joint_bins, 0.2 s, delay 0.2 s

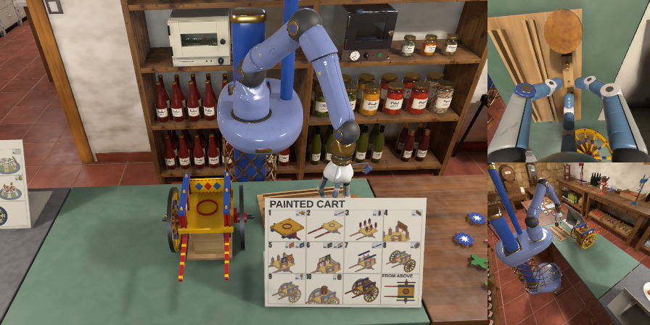R joints -36 42 -4 103 1 35 62, 452 250 102, 1 -3 -100, 88 -48 3, 23, tips 0 -20 147, 17 10 146, -17 10 147. Torso joints 595. Base. Camera 1361 -47 937, -80 1 -60, 3 100 -2

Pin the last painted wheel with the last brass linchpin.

128 132 129 127 128 126 126 42 128 128 128 128 128 128 128 128 128 128 128 128 128
